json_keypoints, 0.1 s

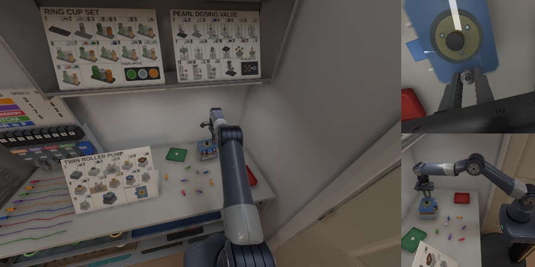R 715 -107 135, -1 -1 -100, 100 10 -1, 20. Base. Camera 26 135 774, 77 -16 -62, -20 -98 0
{"arm": {"points": [715.3, -106.1, 254.7, 694.8, -109.2, 134.8, 734.4, -105.4, 134.6]}, "base": [0.0, 0.0, 0.000]}

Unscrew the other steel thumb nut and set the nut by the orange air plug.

{"arm": {"points": [716.9, -105.9, 254.7, 702.7, -115.3, 134.8, 728.7, -97.4, 134.5]}}
